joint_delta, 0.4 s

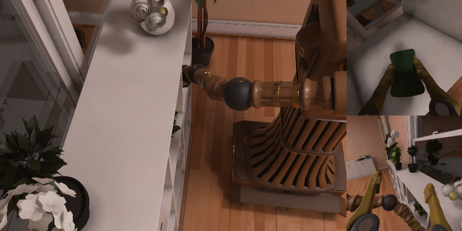R joints 128 48 78 133 30 16 112, 385 21 581, 41 91 -7, 84 -41 -36, 100. L joints 73 -4 56 56 23 27 91, 604 -83 30, 65 -37 -67, -50 -87 0, 40. Torso joints 314. Camera 416 760 1141, 10 -51 -85, -99 -13 -4

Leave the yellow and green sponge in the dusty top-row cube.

L497501503499493499503539
